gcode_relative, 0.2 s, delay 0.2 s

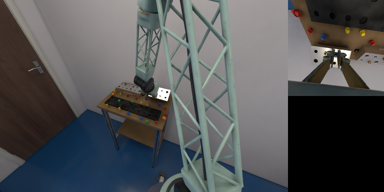R 687 -155 962, 46 -46 -76, 71 71 0, 11. Base. Head -21 39. Camera 60 179 1523, 72 -28 -63, -36 -93 0

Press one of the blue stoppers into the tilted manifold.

G91 G1 X1.1 Y-1.8 Z-1.7 A0.0 B0.0 C0.0 S6.4
